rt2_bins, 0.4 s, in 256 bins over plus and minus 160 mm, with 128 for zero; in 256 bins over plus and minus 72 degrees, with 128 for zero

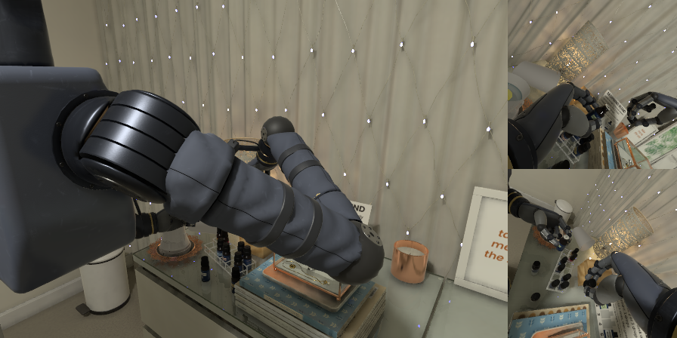R 488 -83 229, 0 -1 -100, 53 85 -1, 12, tips 15 33 124, 24 57 125, 7 61 126, -10 43 56, -22 42 51. L 441 49 175, 44 -90 -2, -90 -43 -1, 18, tips 16 -30 124, 24 -63 125, 6 -63 125, -10 -43 56, -22 -42 51. Base. Camera -145 -527 545, 78 55 -28, 57 -82 -1

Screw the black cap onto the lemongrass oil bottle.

0 104 193 145 128 128 173 255 127 124 130 128 130 129 128 130 129 128 128 128 128 128 128 128 128 128 128 128 128 247 128 128 128 128 128 128 128 128 128 128 128 128 128 128 128 128 128 128
